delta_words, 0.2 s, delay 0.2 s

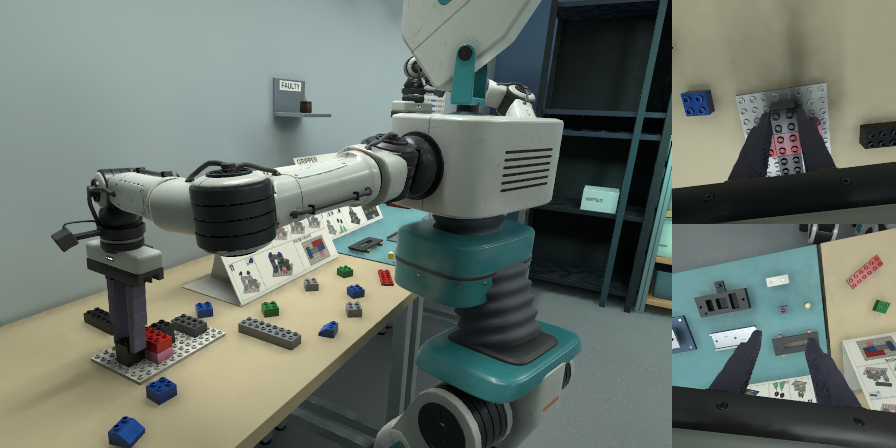R 220 145 1336, 0 100 0, -76 0 -65, 57. L -333 393 680, -2 100 0, -87 -2 50, 30. Base. Camera 438, 1 25 97, 100 -4 0

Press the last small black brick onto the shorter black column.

R right 0 tipaway 0 L right 0 tipaway 0 open 13 B500500500
